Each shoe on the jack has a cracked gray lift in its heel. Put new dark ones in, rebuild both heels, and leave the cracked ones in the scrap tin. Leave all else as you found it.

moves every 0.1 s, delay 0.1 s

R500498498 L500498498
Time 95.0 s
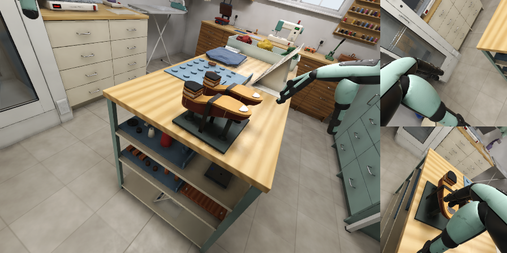C540 R564535312500600500442500581081t513490603i518589604m503589605e630533264 L454515314500600500558500419080t513510603i518411604m503411605e430499236 E462525

E510501
L500499498 E535503
E568507
E596509
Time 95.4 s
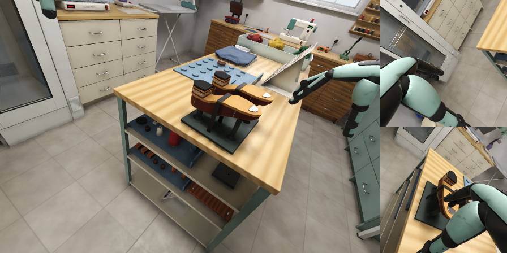C542 R570535307500600500449500586081t513490603i518589604m503589605e633533253 L461514317500600500551500414080t513510603i518411604m503411605e431498241 E467525

E610511
E606510
E583508
hold
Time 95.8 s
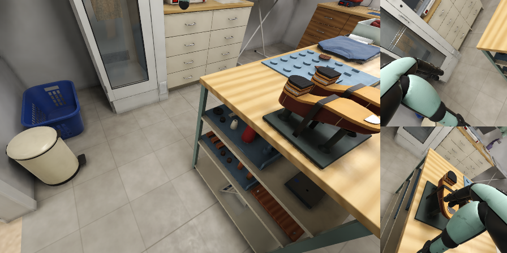C548 R598533270500600500490500599081t513490603i518589604m503589605e632531195 L503512326500600500510500401080t513510603i518411604m503411605e444496270 E493528

hold
hold
hold
hold
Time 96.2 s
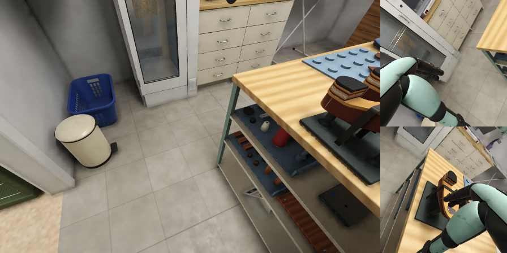C549 R602533260500600500501500600081t513490603i518589604m503589605e628531181 L515512325500600500499500400080t513510603i518411604m503411605e449496276 E500529

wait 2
L498498499
L493499501499500499500
L481502504498500497500
L465506509496500495500e468514512
L448509512494500494500e455522514
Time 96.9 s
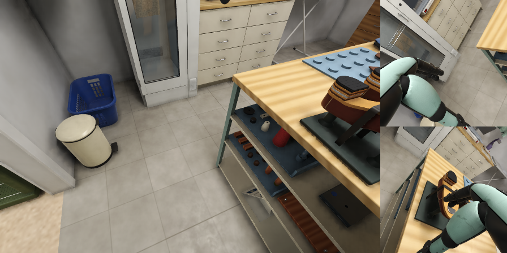C548 R602533260499600500501500600081t513490603i518589604m503589605e627531181 L511513326502600498499498400080t513510603i518411604m503411605e445497277 E500529

L434512512494500493500e444526510
L422515509496498493500e434532503
L412517503498496494500e429535493
L406518494499495497500e428534480
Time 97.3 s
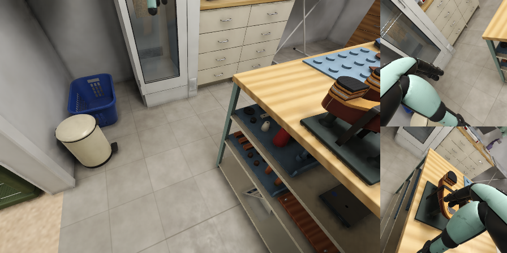C549 R602533259499600500501500600081t513490603i518589604m503589605e628531181 L484518331512599491500491400080t513510603i518411604m503410605e420508280 E500529

L405518485501493500500e432533469
L411517477502492503500e441526460
L422516471502491506500e452520456
L436512469502492509500e463512455
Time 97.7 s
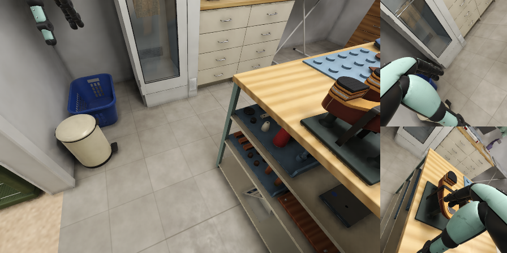C549 R603533259499600500501500600081t513490603i518589604m503589605e628531181 L444527327515599495509494401080t513510603i518411604m503410605e390522267 E500529

L450509471501493510500e474506460
L465506476500494509500e484502470
L479503483500496506500e492501482
R500499500 L491500492500499503500
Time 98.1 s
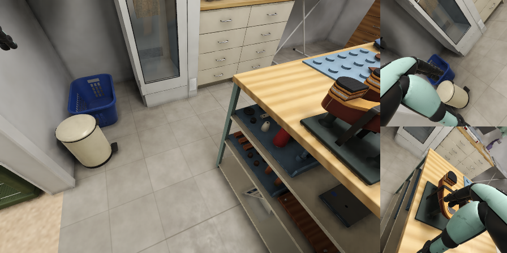C548 R602533260500600500501500600081t513490603i518589604m503589605e628531181 L421532315503600500521500402080t513510603i518411604m503410605e377526249 E500529

hold
hold
hold
hold
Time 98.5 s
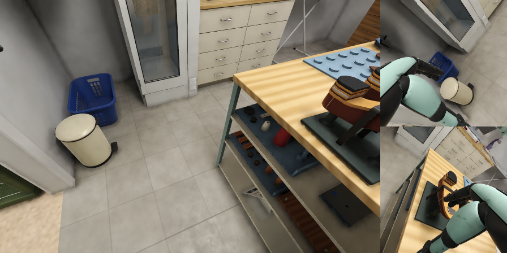C549 R602532260500600500501500600081t513490603i518589604m503589605e628531181 L419532313500600500521500402080t513510603i518411604m503410605e375525246 E500529

hold
hold
L500498498
hold
L499498498
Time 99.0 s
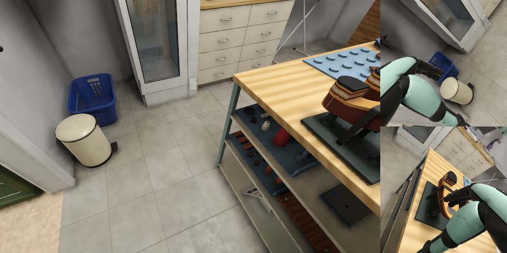C549 R602532260500600500501500600081t513490603i518589604m503589605e628531181 L419532313500600500521500402080t513510603i518411604m503410605e375525246 E500529

hold
hold
hold
R500499499500499500500
R499501500500498500500
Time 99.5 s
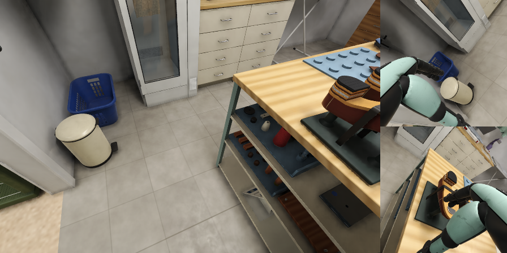C549 R602532260500600500501500600081t513490603i518589604m503589605e628531181 L418532313500600500521500402080t513510603i518411604m503410605e375525246 E500529

R498503502500496501500
R496504503500493502500e506509510
R495506504500490502500e508513515
R494508506500488501500e508513517
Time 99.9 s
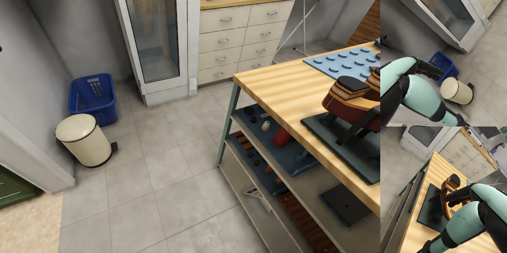C549 R601534261498600500494500600081t513490603i518589604m503589605e630533183 L418532313500600500521500402080t513510603i518411604m503410605e375525246 E500529

R491509508500486501500e508513520
R488508510500484501500e508513523
R486508511501481500500e507513526
R483508512501479499500e507513529
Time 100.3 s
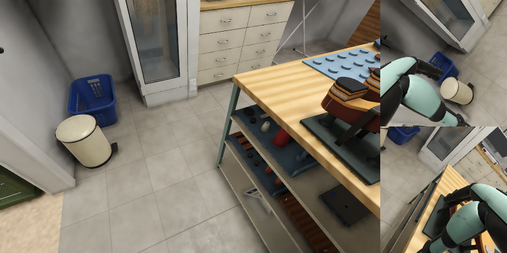C548 R598539265497600499473500596081t513490603i518589604m503589605e633540192 L418532313500600500521500402080t513510603i518411604m503410605e375526246 E500529

R480507513501478498500e505507532 L500498499
R479505513502477496500e504505533
R480501512503478496500e502503533
R484494514505481498500e501503531
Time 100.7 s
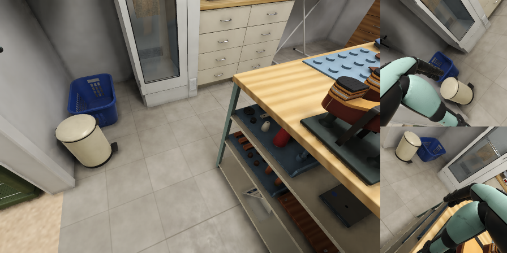C548 R589543271501600500442500582081t513490603i518589604m503589605e636544205 L418532313500600500521500402080t513510603i518411604m503410605e375526246 E500529

R492486518507486502500e500504528
R499479521509491506500e499504525
R503475523509494507500e499505525
R503473523510494507500e497501527
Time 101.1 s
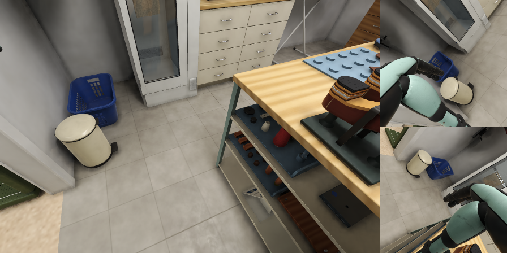C549 R586537280498599510425492566081t513490603i518589604m503589605e636544218 L418532313500600500521500402080t513510603i518411604m503410605e375525246 E500529

R502472522510494506500e497501525
R502471521510495506500e495496526
R501472520509495505500e495495523
R499481521506495505500e494498526
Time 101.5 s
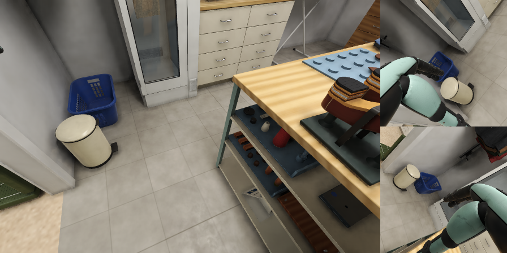C548 R586525291487596523421476557081t513490603i518589604m503589605e634544229 L418532313500600500521500402080t513510603i518411604m503410605e375526246 E500529

R494496524500495505500e492504531
R486510527495495503500e490509535
R477516527492493501500e486509540
R470516525492492499500e483504540
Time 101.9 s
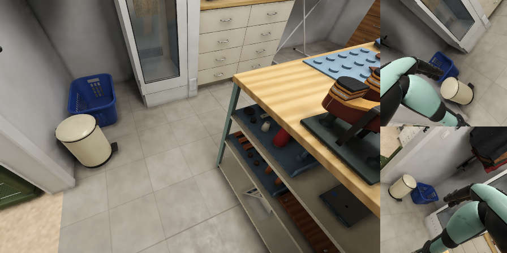C549 R584523302479595521418471550081t513490603i518589604m503589605e631544241 L418532313500600500521500402080t513510603i518411604m503410605e375525246 E500529

R466512522493492496500e481498537
R465509517494493494500e480495534
R465507513496493494500e479493532
R468505511497494493500e479491528
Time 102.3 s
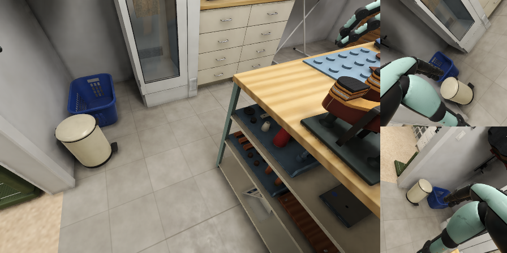C549 R570529312483598507411482542081t513490603i518589604m503589605e623543257 L418532313500600500521500402080t513510603i518411604m503410605e375525246 E500529

R472504508497495493500e481489522
R475503505498496493500e483489518
R480501503499496494500e485491515
R485500502500497495500e489493510
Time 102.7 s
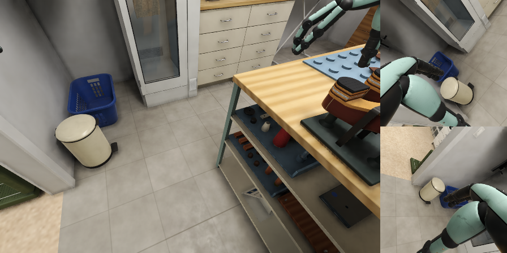C549 R558532316494600501407494535081t513490603i518589604m503589605e615538267 L419532313500600500521500402080t513510603i518411604m503410605e375525246 E500529

R490499501500499497500
R495499499500499499500
R499499499
hold
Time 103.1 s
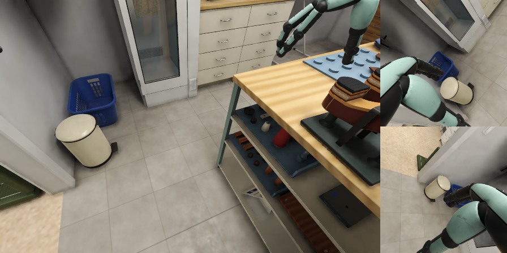C549 R553532317500600500405500532081t513490603i518589604m503589605e612535270 L418532313500600500521500402080t513510603i518411604m503410605e376525246 E500529

hold
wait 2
R500498498
R500497497
hold
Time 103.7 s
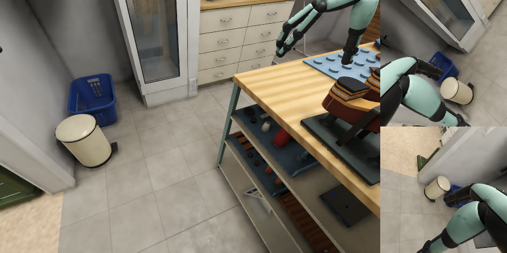C549 R553532317500600500405500532081t513490603i518589604m503589605e612535270 L418532313500600500521500402080t513510603i518411604m503410605e375525246 E500529

hold
hold
B501501499
B504504495
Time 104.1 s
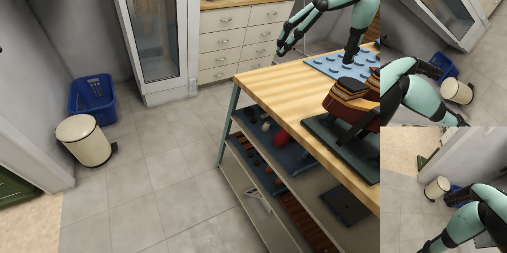C549 R553532317500600500405500532081t513490603i518589604m503589605e612535270 L418532313500600500521500402080t513510603i518411604m503410605e375525246 E500529

B508508489
B512512483
R499499501500500499500 B517516477
B522520471
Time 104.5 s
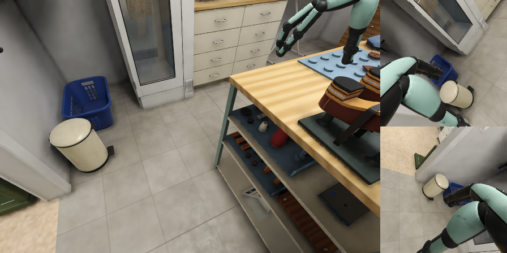C548 R553532317500600500405500532081t513490603i518589604m503589605e612535271 L418532313500600500521500402080t513510603i518411604m503410605e376526244 E500529

B526524466
B530527461
B533531456
B537534451
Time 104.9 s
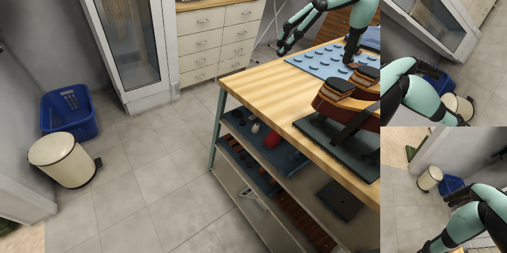C548 R553532317500600500405500532081t513490603i518589604m503589605e612535271 L418532313500600500521500402080t513510603i518411604m503410605e376526242 E500529

B541536446
B544539443
B546541440
R500499499 B548543437
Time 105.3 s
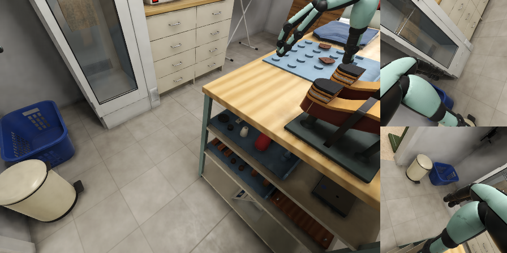C548 R553532317500600500405500532081t513490603i518589604m503589605e612535271 L418532313500600500521500402080t513510603i518411604m503410605e377526241 E500529

B550544435
B552545432
B554546431
B554547431
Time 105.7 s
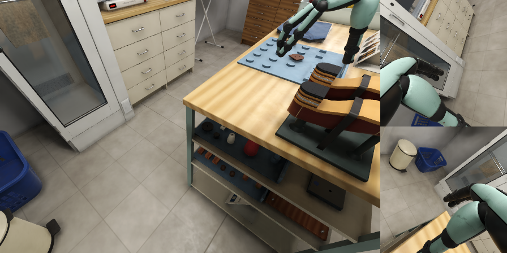C548 R553532317500600500405500532081t513490603i518589604m503589605e613535271 L419532313500600500521500402080t513510603i518411604m503410605e377526240 E500529

B554547430
B553547430
B553546432
B552545433
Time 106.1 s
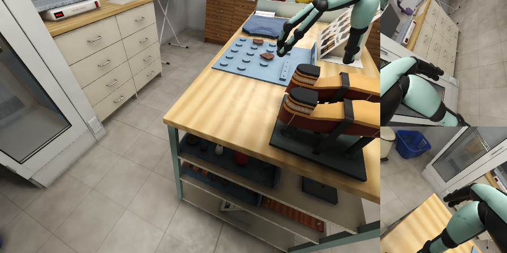C549 R553532317500600500405500532081t513490603i518589604m503589605e613535270 L419532313500600500521500402080t513510603i518411604m503410605e377525240 E500529

B550544435
B548542438
B546540440
B543539443
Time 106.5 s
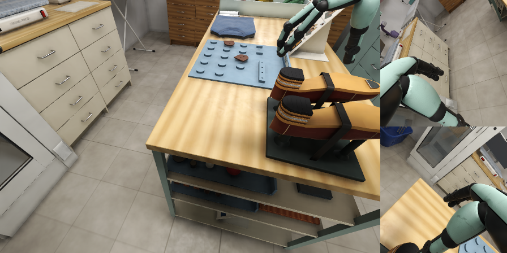C549 R553532317500600500405500532081t513490603i518589604m503589605e613535270 L419532313500600500521500402080t513510603i518411604m503410605e377525240 E500529

B540536447
B537533452
B533530457
B529527462
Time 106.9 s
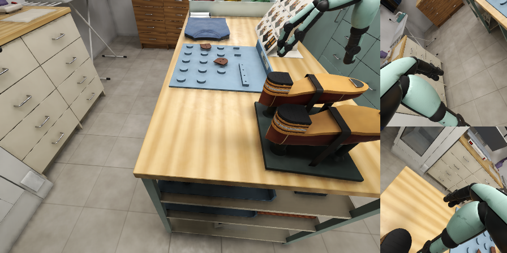C549 R553532317500600500405500532081t513490603i518589604m503589605e613535270 L419532313500600500521500402080t513510603i518411604m503410605e377525242 E500529

B525524466
B521520471
B517515478
B512511484
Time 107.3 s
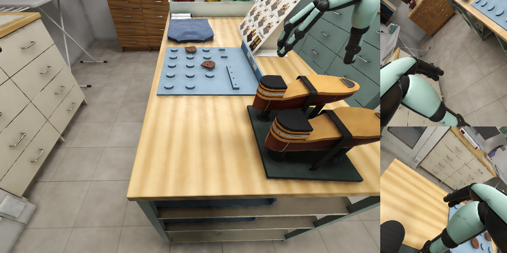C549 R553532317500600500405500532081t513490603i518589604m503589605e613534269 L419532312500600500521500402080t513510603i518411604m503410605e376525243 E500529

B507507490
B503504495
B501504496
B500508493
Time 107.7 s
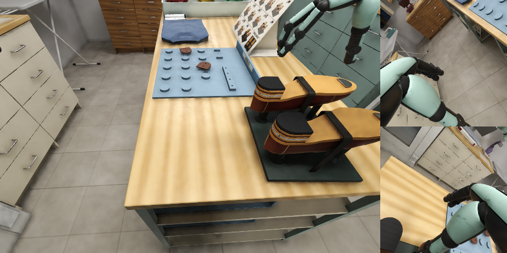C549 R553532317500600500405500532081t513490603i518589604m503589605e612534270 L418532312500600500521500402080t513510603i518411604m503410605e375525245 E500529

B501515487
B501522480
B502529474
B503535469
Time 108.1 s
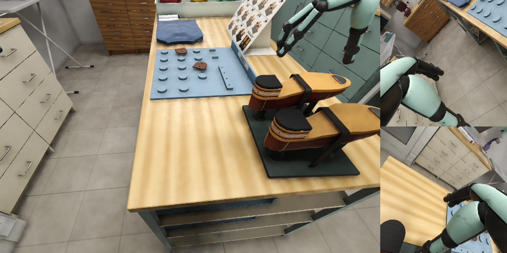C549 R553532317500600500405500532081t513490603i518589604m503589605e612535271 L418532313500600500521500402080t513510603i518411604m503410605e376525244 E500529

B503541464
B503546459
B504551455
B505555451
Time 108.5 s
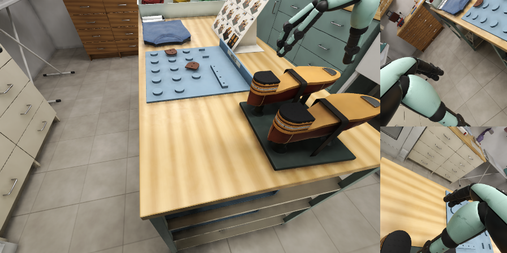C549 R553532317500600500405500532081t513490603i518589604m503589605e613535272 L418532313500600500521500402080t513510603i518411604m503410605e377525244 E500529

B506560447
B506563444
B506566441
B507568439
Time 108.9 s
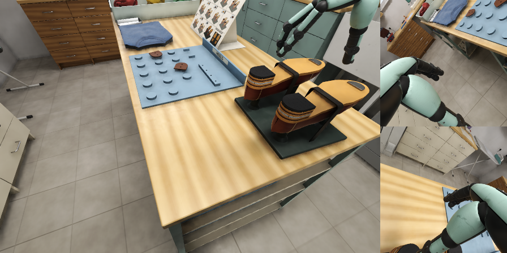C549 R553532317500600500405500532081t513490603i518589604m503589605e614535273 L418532313500600500521500402080t513510603i518411604m503410605e378525243 E500529

B507569438
B507570438
B508570437
B508570438
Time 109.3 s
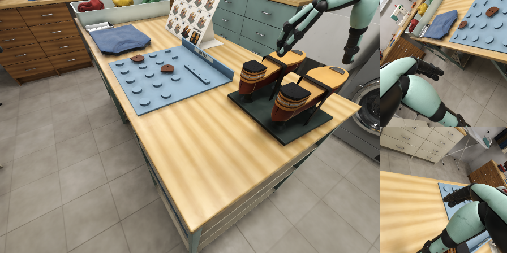C548 R553532317500600500405500532081t513490603i518589604m503589605e614535273 L418532313500600500521500402080t513510603i518411604m503410605e378526243 E500529

B507569439
B506567440
B506564442
B506561445
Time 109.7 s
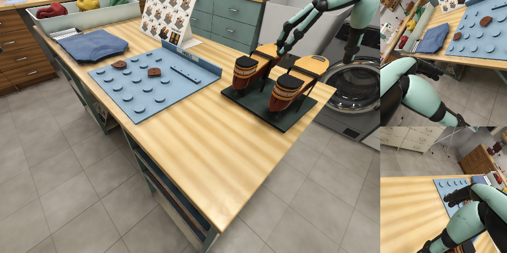C549 R553532317500600500405500532081t513490603i518589604m503589605e614535273 L419532313500600500521500402080t513510603i518411604m503410605e378525243 E500529

B506558449
B505554452
B504549456
B503544461
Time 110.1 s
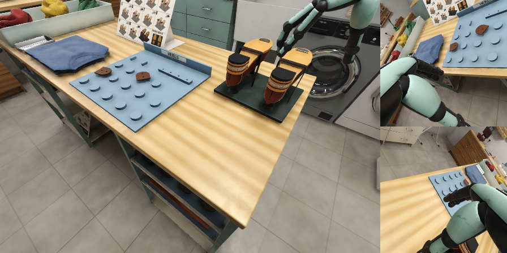C549 R553532317500600500405500532081t513490603i518589604m503589605e614535272 L419532313500600500521500402080t513510603i518411604m503410605e378525244 E500529

B503538466
B503532472
B502526477
B501520482
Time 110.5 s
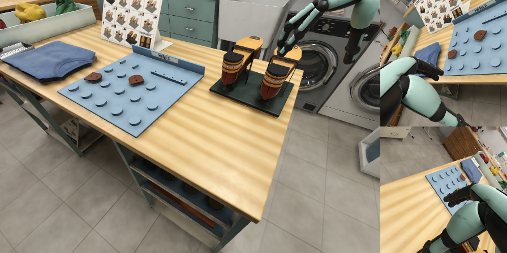C549 R553532317500600500405500532081t513490603i518589604m503589605e613535271 L419532313500600500521500402080t513510603i518411604m503410605e377525245 E500529

B501513489
B500506495
B501504497
B503508494
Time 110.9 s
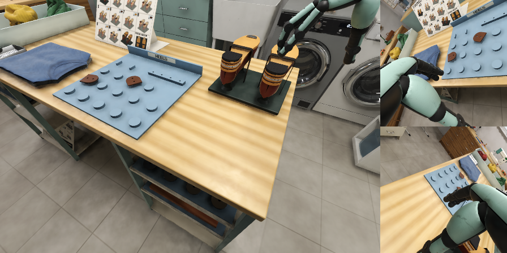C549 R553532317500600500405500532081t513490603i518589604m503589605e613535270 L419532313500600500521500402080t513510603i518411604m503410605e376525246 E500529

B506516489
B509525484
B513533478
B516540474
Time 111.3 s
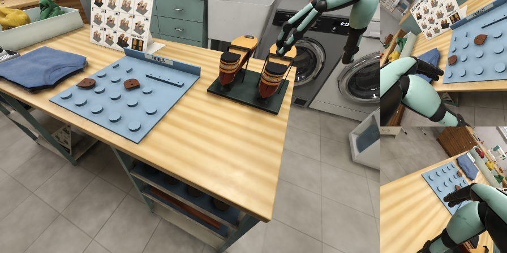C548 R553532317500600500405500532081t513490603i518589604m503589605e612535271 L418532313500600500521500402080t513510603i518411604m503410605e376526244 E500529

B518546470
B520551466
B522556463
B523559460
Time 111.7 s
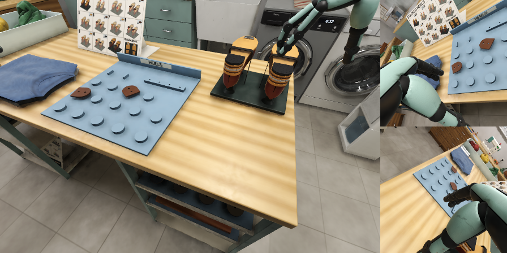C548 R553532317500600500405500532081t513490603i518589604m503589605e613535271 L418532313500600500521500402080t513510603i518411604m503410605e377525243 E500529

B524561459
B525563459
B525564458
B525563458
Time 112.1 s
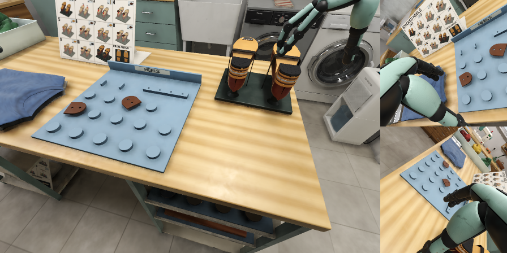C548 R553532317500600500405500532081t513490603i518589604m503589605e614535271 L418532313500600500521500402080t513510603i518411604m503410605e378525243 E500529

B525561460
B523557462
B521553464
B519549467
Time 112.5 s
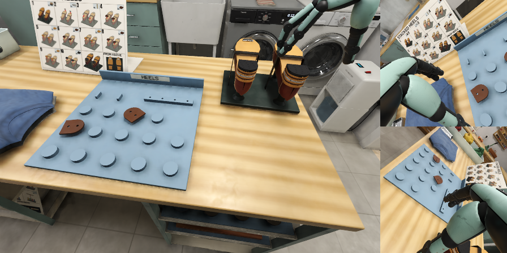C549 R553532317500600500405500532081t513490603i518589604m503589605e615535270 L419532313500600500521500402080t513510603i518411604m503410605e378525243 E500529

B517544471
B514537476
B511529481
B508522485
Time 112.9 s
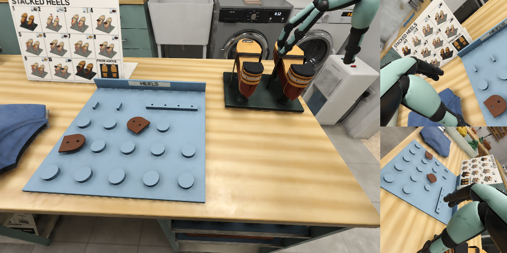C549 R553532317501600500405501532081t513490603i518589604m503589605e614535270 L419532313501600500521500402080t513510603i518411604m503410605e378525244 E500529

B505514490
B502506496
hold
hold
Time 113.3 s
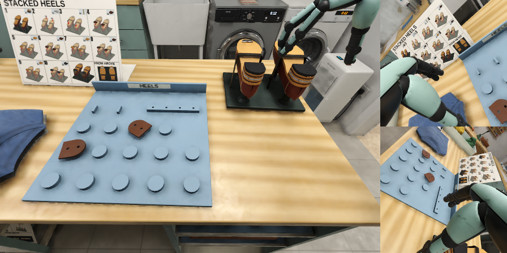C549 R553532317500600500405500532081t513490603i518589604m503589605e613535269 L419532312500600500521500402080t513510603i518411604m503410605e376525246 E500529

hold
hold
L500504500t500498501i500502501m500502500
L502509501t500495501i500505501m500505500
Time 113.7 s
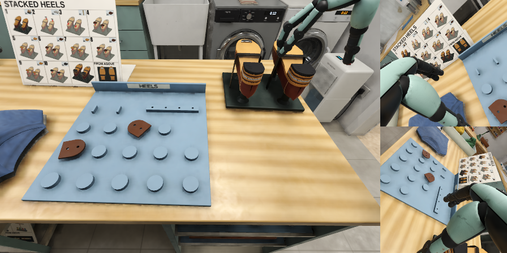C549 R553532317500600500405500532081t513490603i518589604m503589605e612535270 L419532313500600500521500402080t513510603i518411604m503411605e375525246 E500529

L503518502
L504528503t500494500i500505500m500505500
L505537504t500498500i500501500m500501500
L505543505500499500500t500490501i500506501m500503500
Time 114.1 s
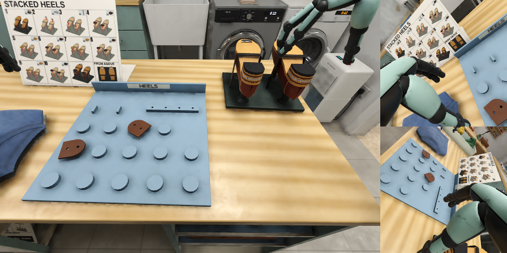C549 R553532317500600500405500532081t513490603i518589604m503589605e612535270 L420543314500600500521500402075t513504604i518417605m503416605e374527244 E500529

L503545504t500499500i500501500
L502546502t500492501i500505501
L501546499t500503499i500499499
L501545498t500503500m500501500
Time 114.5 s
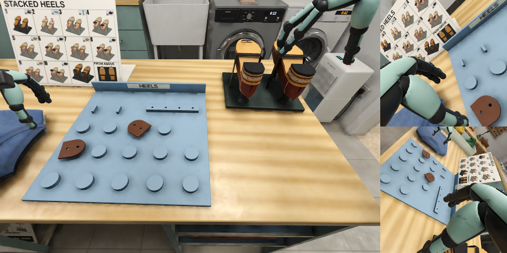C549 R553532317500600500405500532081t513490603i518589604m503589605e612535270 L421564316500600500522500403066t513499605i518421606m504418605e373532242 E500529

L501538499
L500530499i500499500
L500521499
L500512499
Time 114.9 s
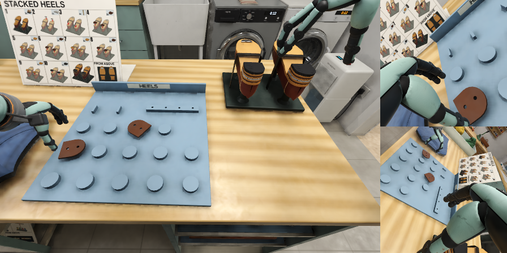C549 R553532317500600500405500532081t513490603i518589604m503589605e612535270 L421581316500600500522500403071t513503605i518419605m504419605e371535241 E500529

L500504499
hold
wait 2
L500499499
L500502499
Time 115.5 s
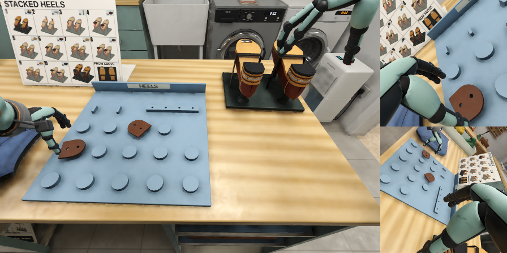C549 R553532317500600500405500532081t513490603i518589604m503589605e612535270 L421583316500600500522500403071t513503605i518419605m504419605e371537242 E500529

L500506499
L500513499
L499521499500499500500
L499521499
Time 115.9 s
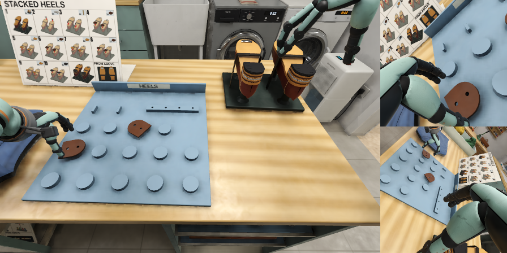C549 R553532317500600500405500532081t513490603i518589604m503589605e612535270 L421588316500600500523500403071t513503605i518419605m504419605e371538242 E500529

L500516499
L500509499
hold
hold
